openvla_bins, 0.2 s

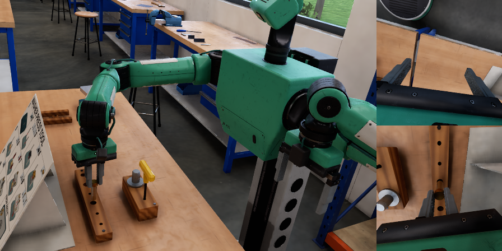R -267 158 1005, -12 89 44, -81 16 -56, 20. L 236 138 750, -11 89 43, 51 43 -75, 110. Base. Camera 1592, 11 -89 -43

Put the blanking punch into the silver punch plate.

128 126 129 128 128 128 0 128 128 128 128 128 128 255 128 128 128
